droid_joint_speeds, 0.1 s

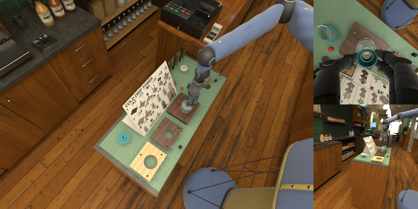R joints 87 46 -109 111 -71 -7 34, 658 -253 1002, -3 2 -100, -50 87 3, 40, tips 0 -30 176, 15 32 178, -15 32 178. Torso joints 929. Base. Camera 594 352 1910, 21 -43 -88, -82 -56 8

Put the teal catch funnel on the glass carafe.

[-0.03, 0.00, -0.01, -0.01, 0.02, -0.03, -0.01, 0.84, 0.000, 0.000, 0.000, 0.000, 0.000, 0.000, 0.000, 0.000, 0.000, -0.001, 0.000, 0.000, 0.00]
